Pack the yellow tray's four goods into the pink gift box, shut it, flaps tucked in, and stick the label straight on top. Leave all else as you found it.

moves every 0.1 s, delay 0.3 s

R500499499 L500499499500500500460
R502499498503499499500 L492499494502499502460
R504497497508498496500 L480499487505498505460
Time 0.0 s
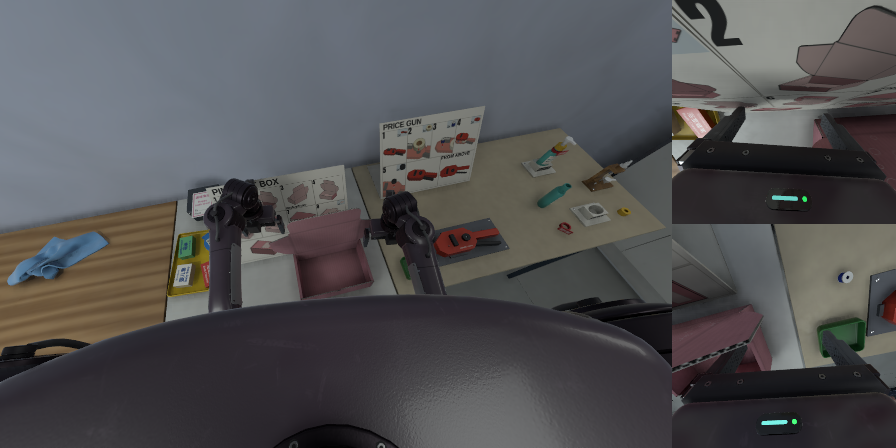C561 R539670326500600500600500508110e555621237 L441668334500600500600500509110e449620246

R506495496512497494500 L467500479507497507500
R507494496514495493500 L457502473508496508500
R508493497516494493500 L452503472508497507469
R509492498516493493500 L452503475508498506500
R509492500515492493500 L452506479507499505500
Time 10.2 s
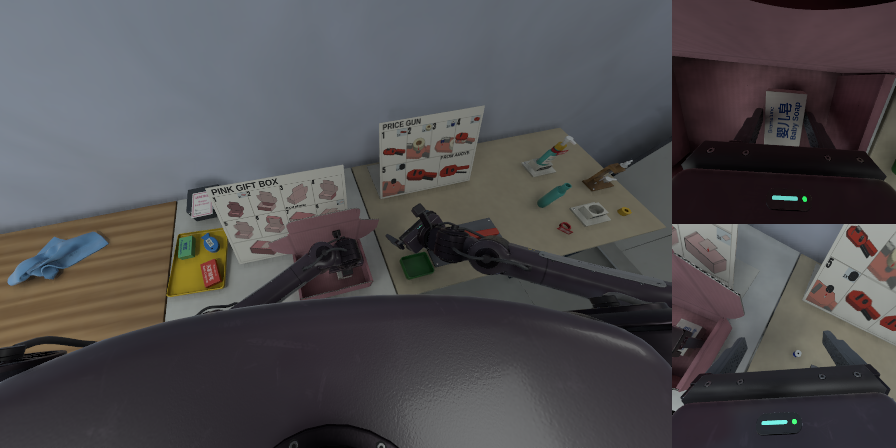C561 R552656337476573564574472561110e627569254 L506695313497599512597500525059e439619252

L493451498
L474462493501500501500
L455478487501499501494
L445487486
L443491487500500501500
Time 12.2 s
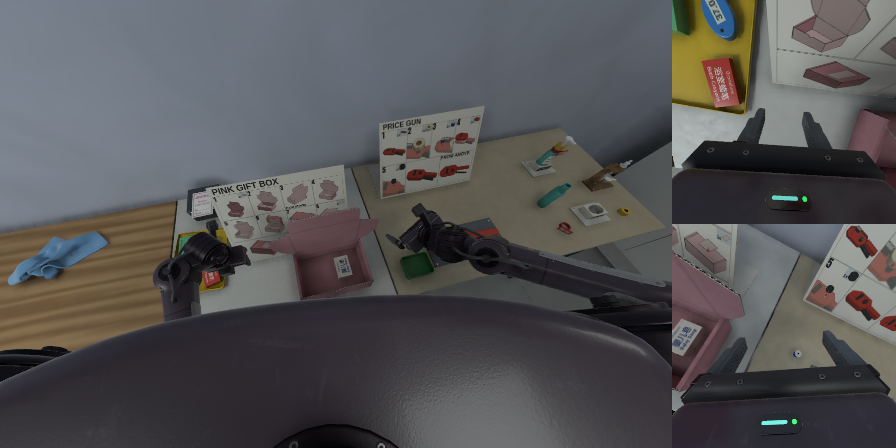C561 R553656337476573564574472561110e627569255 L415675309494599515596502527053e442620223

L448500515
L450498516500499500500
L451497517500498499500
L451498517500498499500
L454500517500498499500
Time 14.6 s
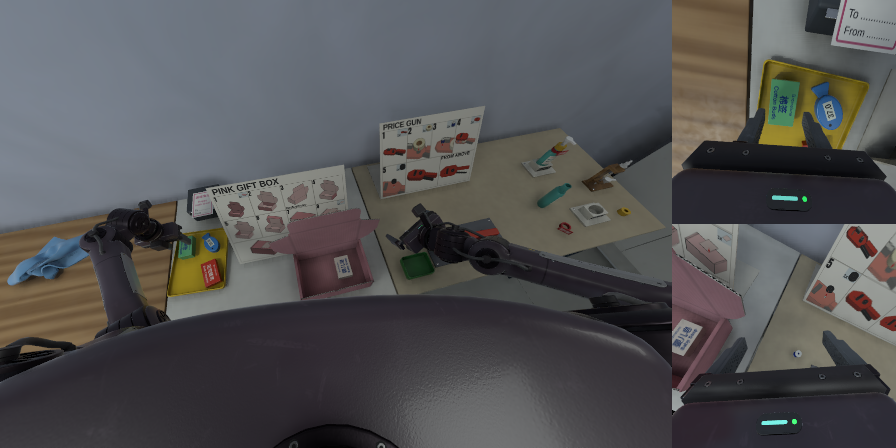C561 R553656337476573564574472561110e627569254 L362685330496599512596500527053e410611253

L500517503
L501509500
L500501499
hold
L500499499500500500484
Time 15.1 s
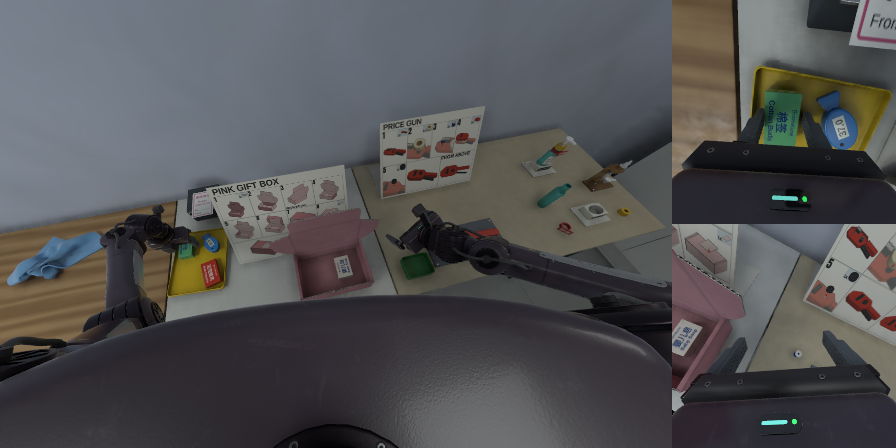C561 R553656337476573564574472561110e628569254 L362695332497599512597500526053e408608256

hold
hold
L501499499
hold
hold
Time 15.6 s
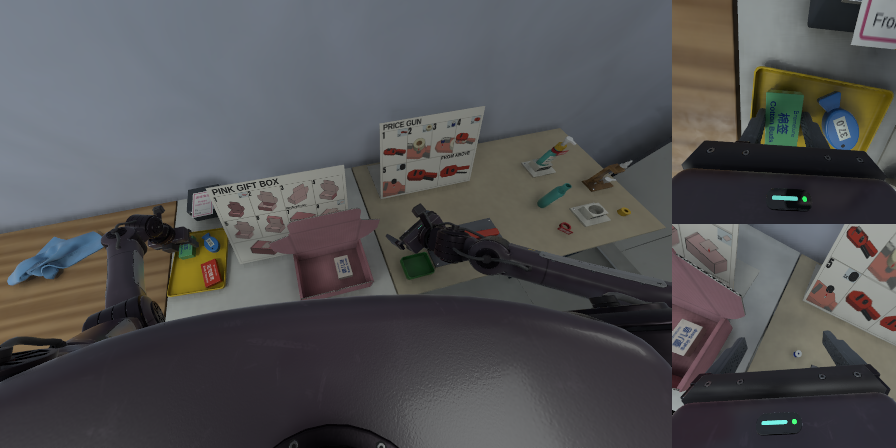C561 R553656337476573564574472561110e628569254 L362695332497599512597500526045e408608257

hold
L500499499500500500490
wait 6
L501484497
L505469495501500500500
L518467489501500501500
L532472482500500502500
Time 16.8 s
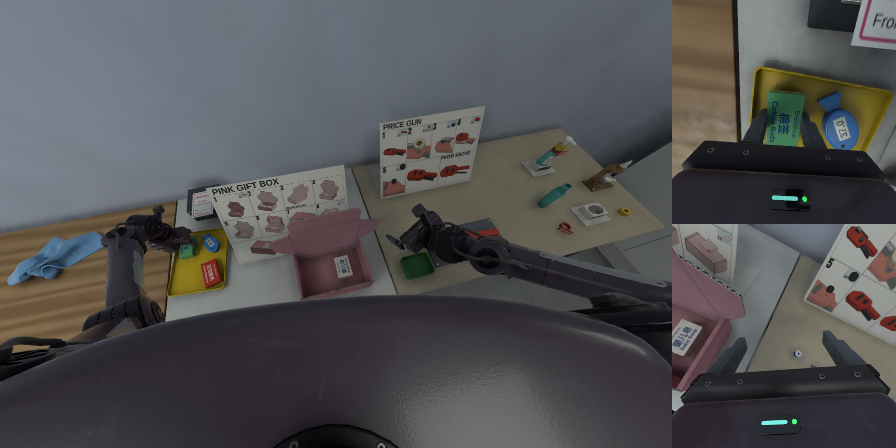C561 R553656337476573564574472561110e628569254 L362692331496599512597500526044e408609255

L543478478500500502500
L548485477500499502500
L550491478500499502500
L551494479500499502500
L550494479
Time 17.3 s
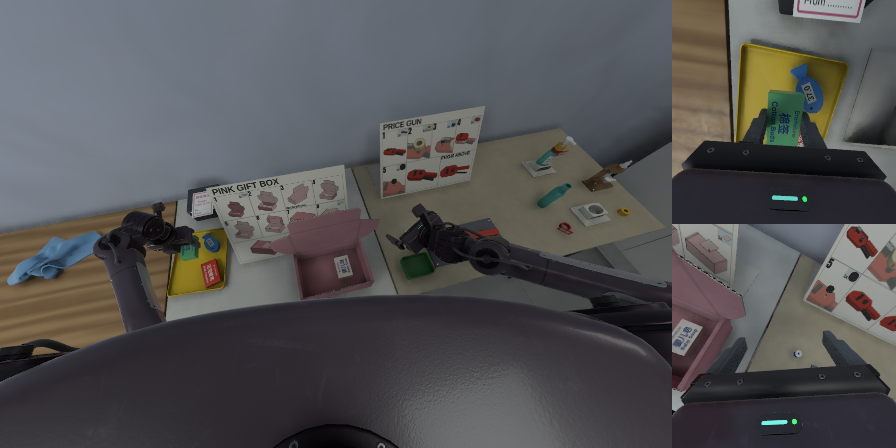C561 R553656337476573564574472561110e627569254 L379678323492599514596504526044e424618242

L549493480499500501500
L548491480499500501500
L548489479
L548488479500500500500
L547489479
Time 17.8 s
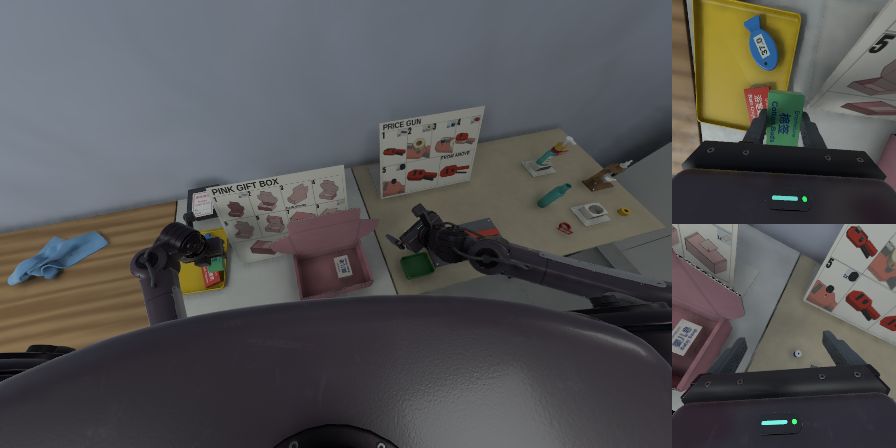C561 R553656337476573564574472561110e627569254 L407674312489599513596507527044e439620224

L546489480499500499500
L545490482e501495486
L549492486499500499500e493496491
L553495489e487498496
L555498494499501498500e487502506
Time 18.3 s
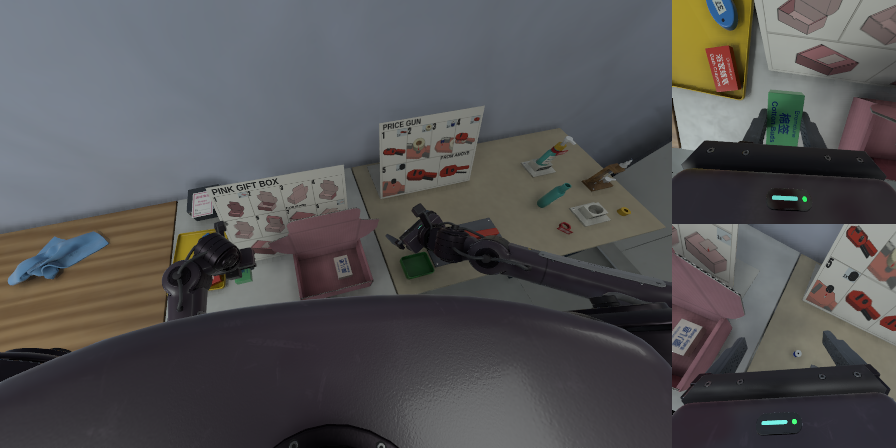C561 R553656337476573564574472561110e627569255 L433668302489599512596508527044e441617210

L554500501500501497500e490504517
L555503505e494507526
L556505508500501497500
L553507513501501497500
L548508516501501497500
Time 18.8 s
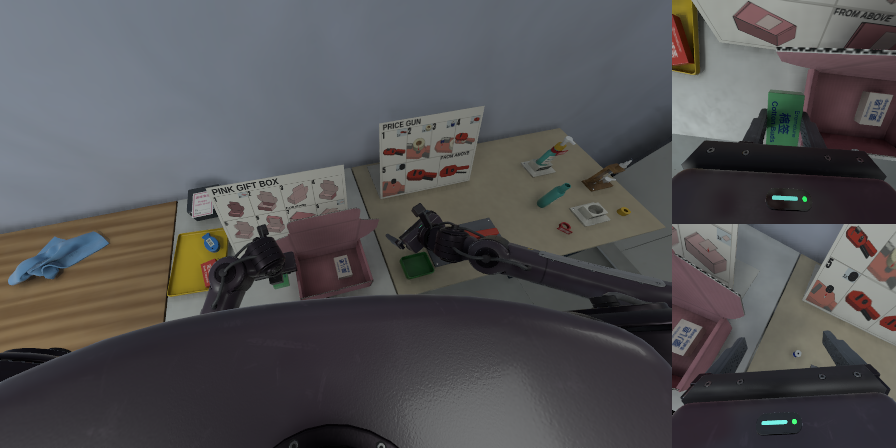C561 R553656337476573564574472561110e627569255 L464667300491599512596506527044e434618215

L535508514501501497500
L524506511
L512503506
hold
hold
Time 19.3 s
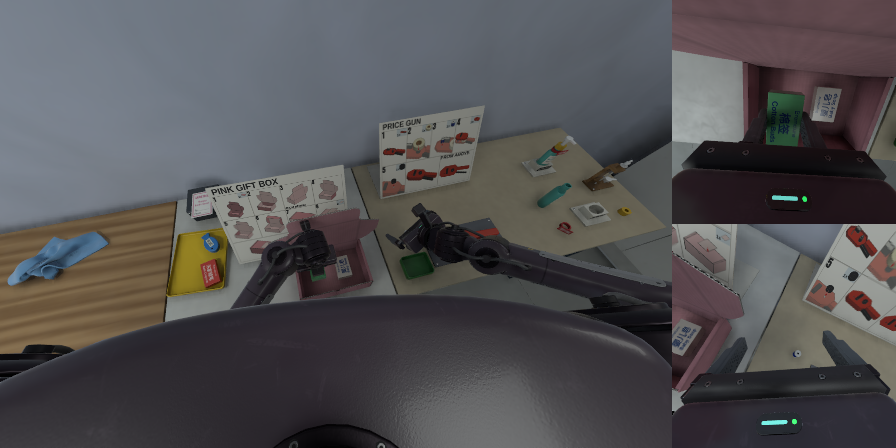C561 R552656337476573564574472561110e627569254 L487671308495599513597502526044e435621232

hold
hold
hold
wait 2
L498500499
hold
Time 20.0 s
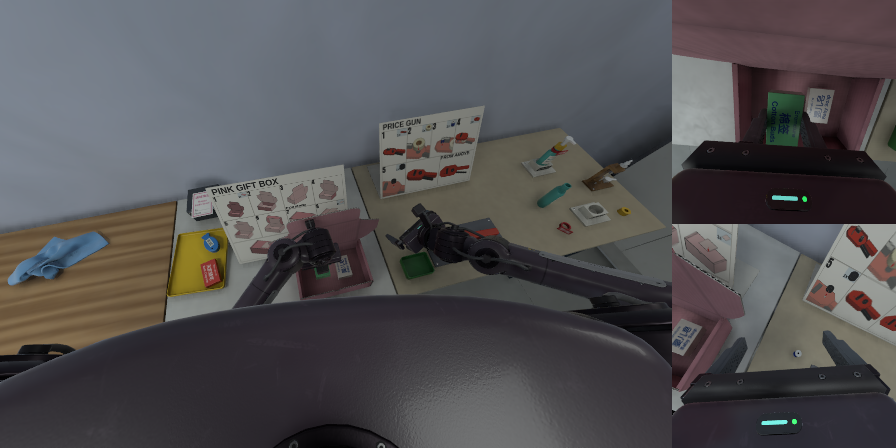C561 R552656337476573564574472561110e627569254 L488671308495599513597501525044e436621233

L498500499500500499500
hold
hold
L499511499
L497524500500501500500
L495532501
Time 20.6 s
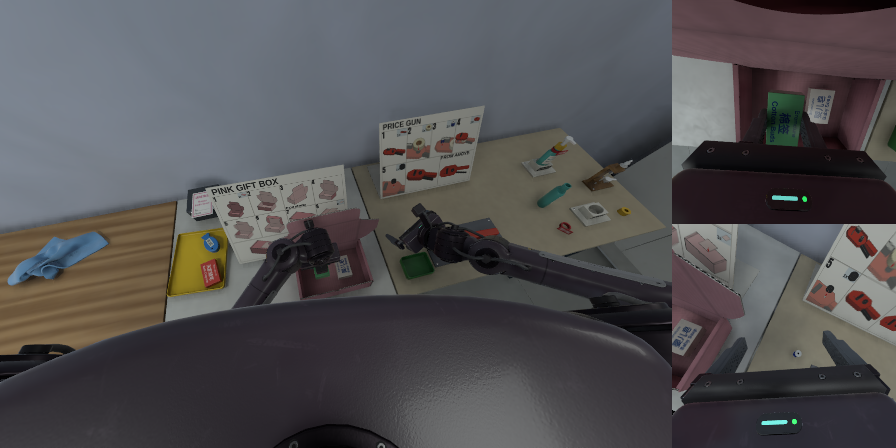C561 R552656337476573564574472561110e627569255 L487671308496599513597500525044e436621232

L495535500
L496532499
L498525498
L499518498
L499514498500500499514e496498509
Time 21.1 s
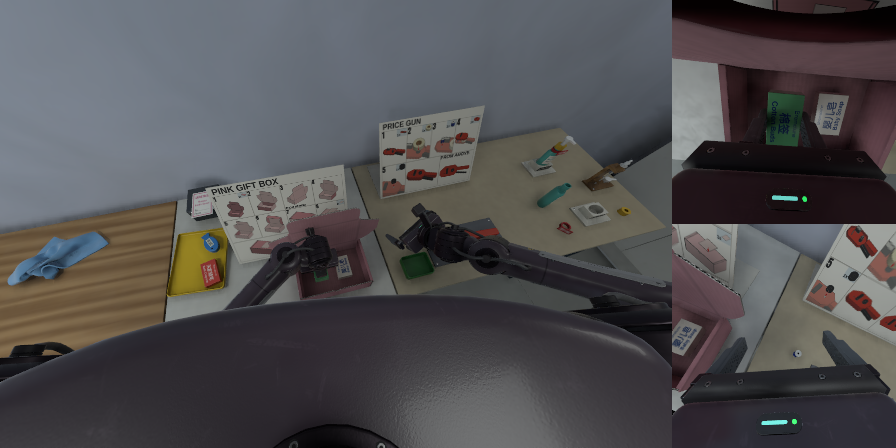C561 R552656337476573564574472561110e627569254 L486687309496599512597501525044e427619239

L499507499500500500511
hold
L500499499
hold
hold
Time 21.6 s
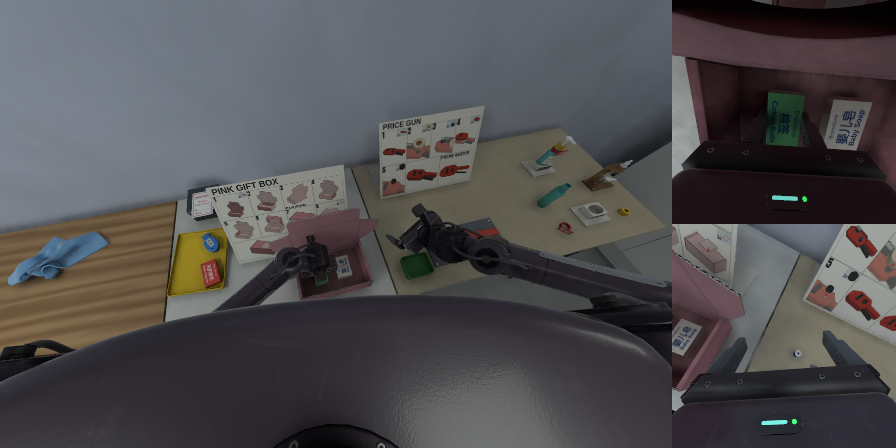C561 R552656337476573564574472561110e627569254 L486695309496599512597501525052e425619243

hold
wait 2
L500484499
L501468499
L500458500
L494455501500500500505
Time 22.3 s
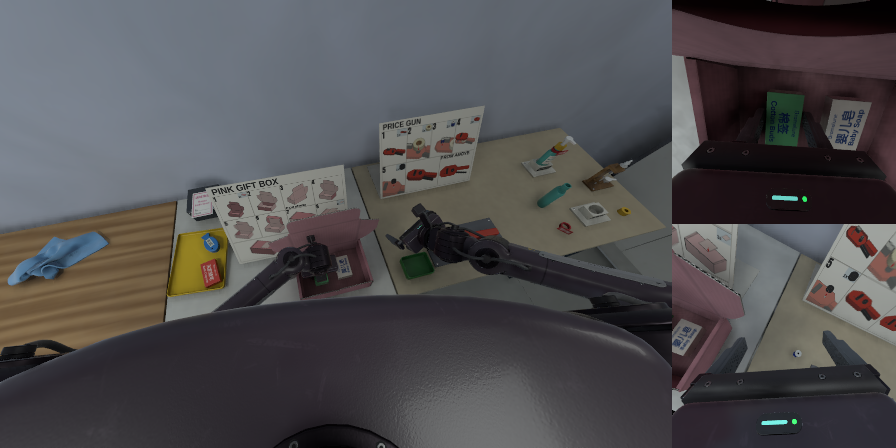C561 R552656337476573564574472561110e627569254 L486694308496599512597501525055e426619242

L478462498500499500500
L461475493501498500500
L450488490501498501500
L446497489
L445498491500498501500
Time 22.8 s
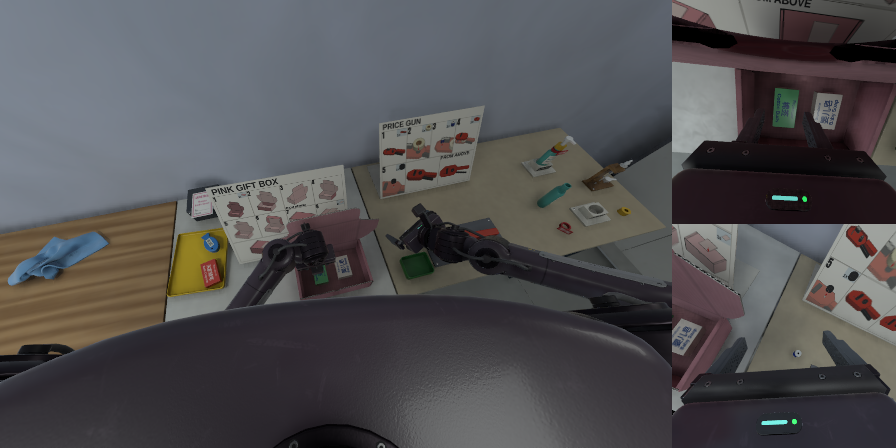C561 R552656337476573564574472561110e626569254 L480673308497599513597500526055e433620227

L446497494500497501500
L446498496500497501500
L444500497500496501500
L445503497500495501500e514501502
L446506498500495501500e509503508
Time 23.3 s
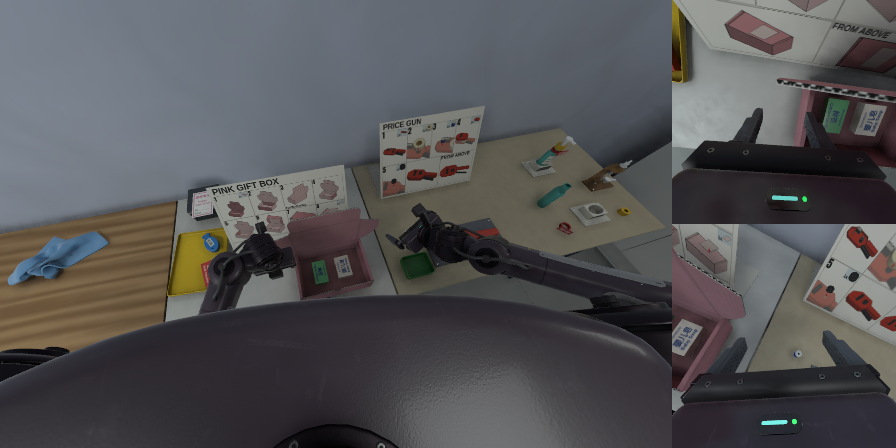C561 R553656337476573564574472561110e627569255 L451670304495599513596500529060e439618212

L446506500500495501500e508504513
L448505502500495500500
L450504503500495500500
L451504504500496500500
L450507503500497499500
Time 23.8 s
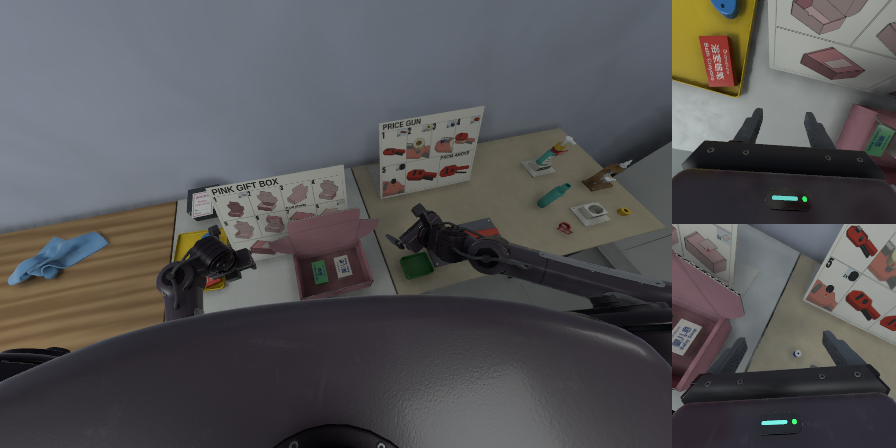C561 R553656337476573564574472561110e627569255 L421673303493599513593501538060e447619217

L452510501500497499500
L463512501500497500500
L477513502500498500500
L489508501
L497502499
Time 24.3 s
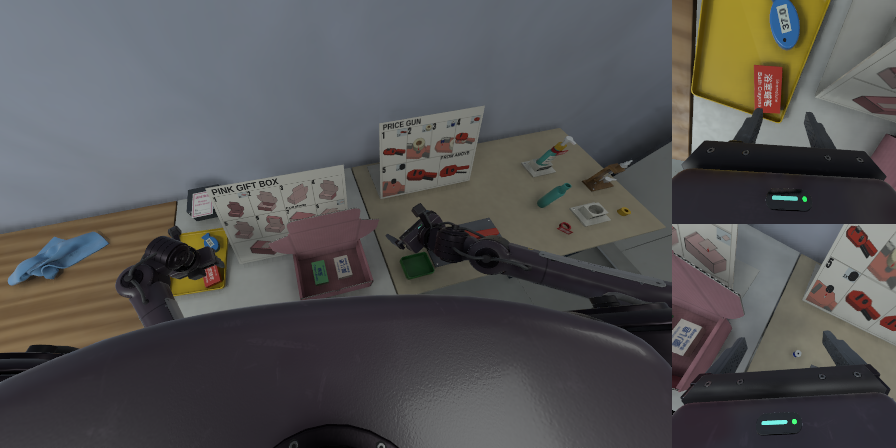C561 R553656337476573564574472561110e627569254 L397677305495599512590500543060e443621228

hold
L501499499
L500499499500499500500
hold
L499501501
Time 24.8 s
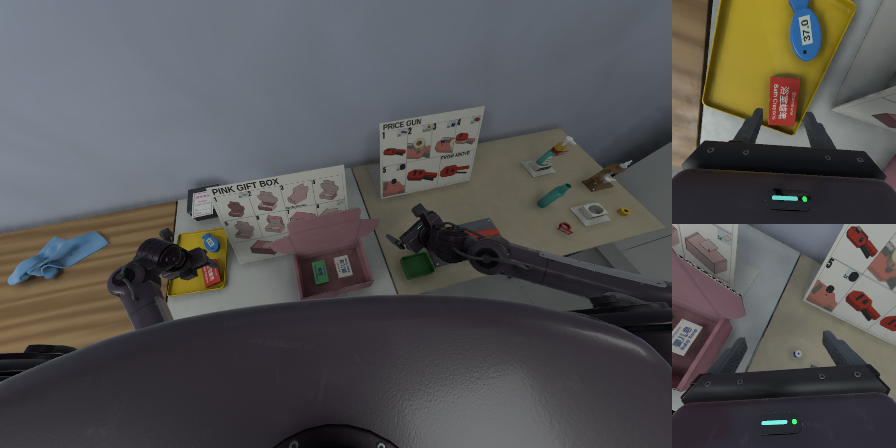C561 R553656337476573564574472561110e627569255 L391681306494599512589500545060e437621229

L496508505
L493515509e475496499
L493520508e473495497
L495523504e479496497
L497523501e485497497
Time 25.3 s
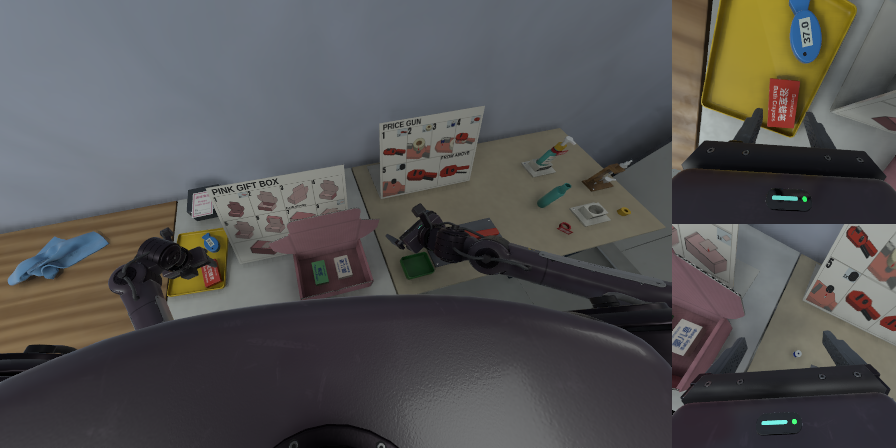C561 R553656337476573564574472561110e627569255 L390683308494599512589500546060e432620228

L498519500
L499510500
L500502499500501501500
hold
L500499499500500500483
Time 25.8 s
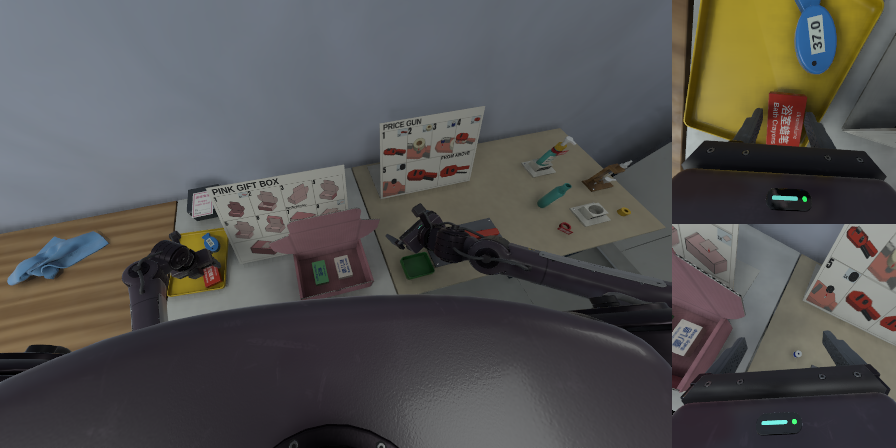C561 R553656337476573564574472561110e628569255 L388695310495599511589500546060e424618227

hold
hold
hold
hold
hold
hold
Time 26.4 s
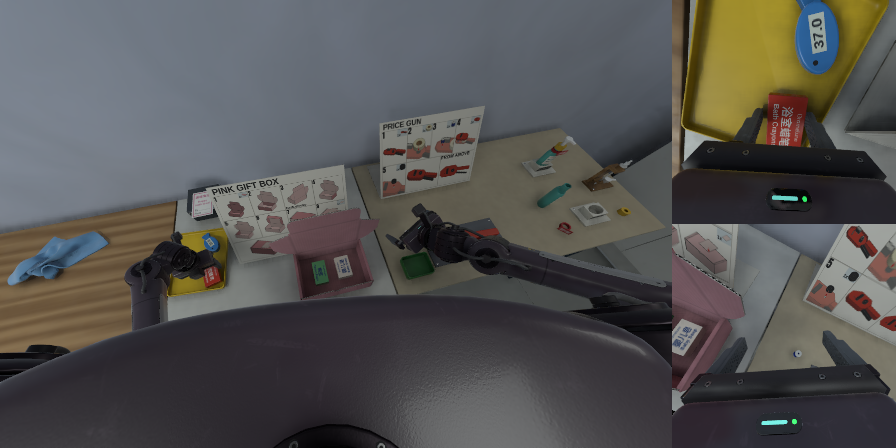C561 R553656337476573564574472561110e627569255 L387695310494599511589500545056e424618227

hold
L500500499500500500490
L500497499
L502485499501500500500
L507473498
L520469493499501500500
L534472489498502501500
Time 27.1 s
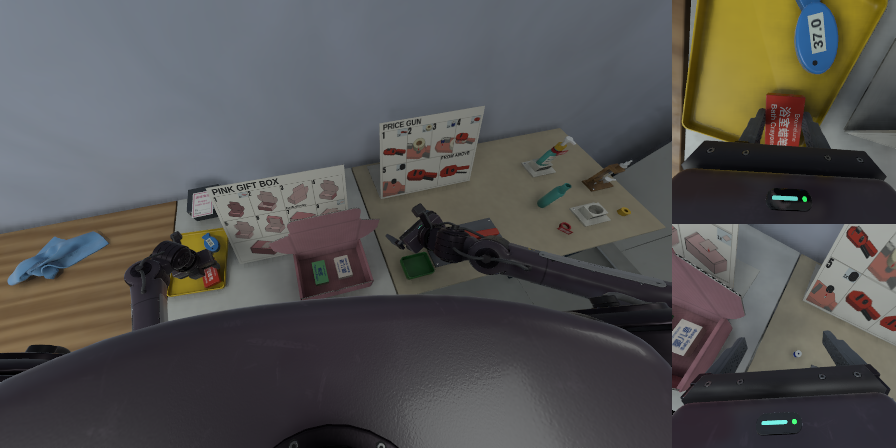C561 R553656337476573564574472561110e627569255 L388693310494599511589500545050e424618227

L544480486498502501500
L549487485498502501500
L552490486498502501500
L553491488497502501500
L551492489
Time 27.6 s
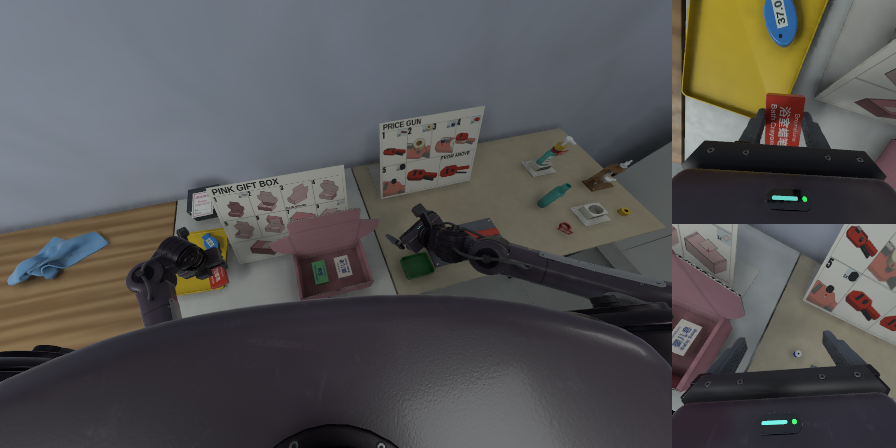C561 R553656337476573564574472561110e627569254 L407679304493599510590503543050e440620220

L549491491499501500500
L550490492499502499500
L550490493499502499500
L552490495499502498500
L553489498500502498500e501503508
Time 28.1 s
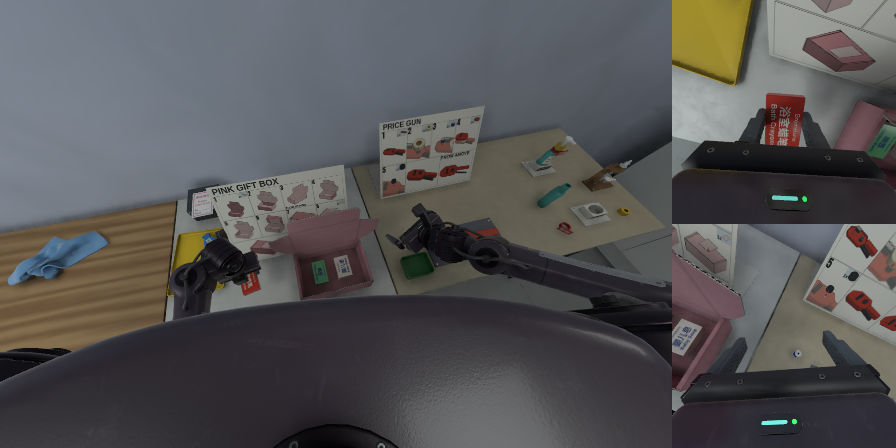C561 R553656337476573564574472561110e627569255 L436674299491599507592505540050e441617210

L554489502501502498500
L553491505501503497500
L553492508501503497500
L553493511502503498500
L552496515502504498500
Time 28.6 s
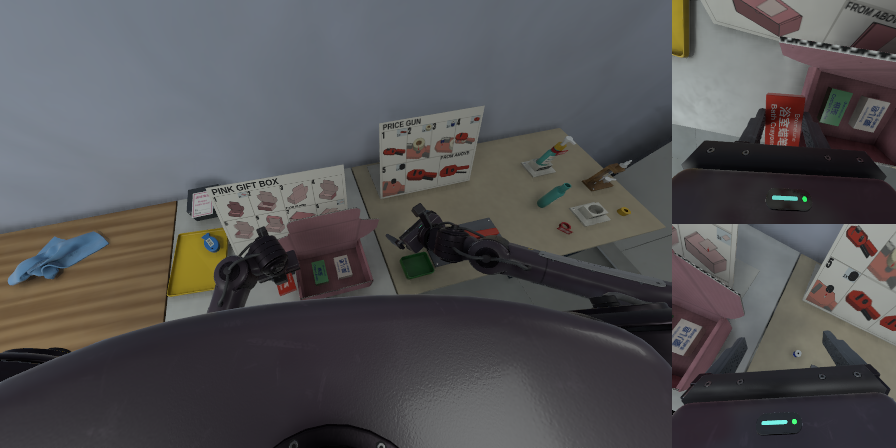C561 R553656337476573564574472561110e627569255 L465668300495600507593502536050e439618215

L549500518502504499500
L547504520502504499500
L543507520502505500500
L534507517502504500500
L523506513502503500500
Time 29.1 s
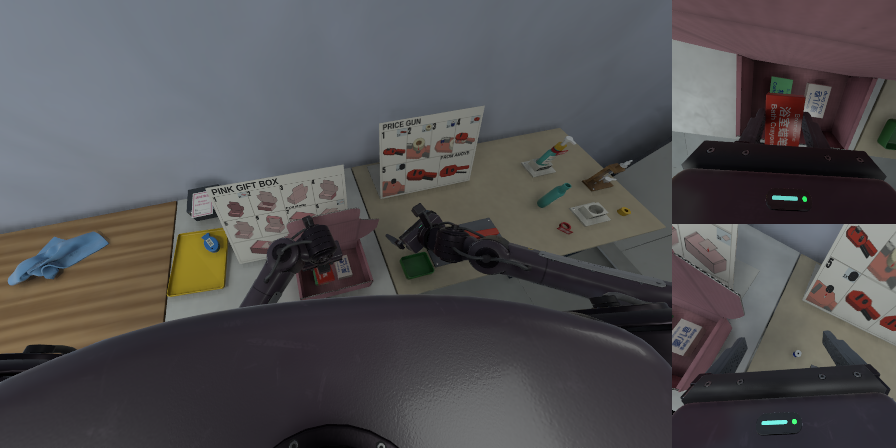C561 R552656337476573564574472561110e627569255 L494668309497599511596500530050e442621234

L511503507
hold
hold
hold
L499499499
